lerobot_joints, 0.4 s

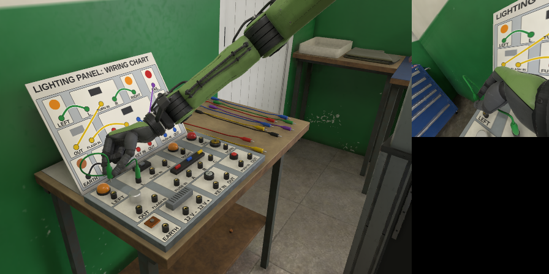R joints -18 49 63 11 120, 422 -553 916, 70 39 -59, 49 -87 1, 1, tips 15 35 124, 16 57 126, 7 45 62, -11 44 55. Torso joints 869. Camera 708 38 1332, -63 -62 -47, -71 71 1
{"j1.pos": -17.7, "j2.pos": 48.7, "j3.pos": 62.9, "j4.pos": 10.5, "j5.pos": 119.9, "grip.pos": 1, "thumb_x.pos": 15.3, "thumb_y.pos": 35.5, "thumb_z.pos": 124.2, "index_x.pos": 16.5, "index_y.pos": 57.4, "index_z.pos": 126.4, "middle_x.pos": 6.7, "middle_y.pos": 45.2, "middle_z.pos": 62.3, "ring_x.pos": -10.8, "ring_y.pos": 43.7, "ring_z.pos": 55.3, "t1.pos": 869.2}

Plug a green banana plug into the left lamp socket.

{"j1.pos": -16.9, "j2.pos": 47.6, "j3.pos": 61.9, "j4.pos": 10.5, "j5.pos": 119.0, "grip.pos": 0, "thumb_x.pos": 17.7, "thumb_y.pos": 49.6, "thumb_z.pos": 119.7, "index_x.pos": 18.7, "index_y.pos": 42.3, "index_z.pos": 121.1, "middle_x.pos": 6.6, "middle_y.pos": 45.2, "middle_z.pos": 62.2, "ring_x.pos": -10.8, "ring_y.pos": 43.7, "ring_z.pos": 55.3, "t1.pos": 869.2}
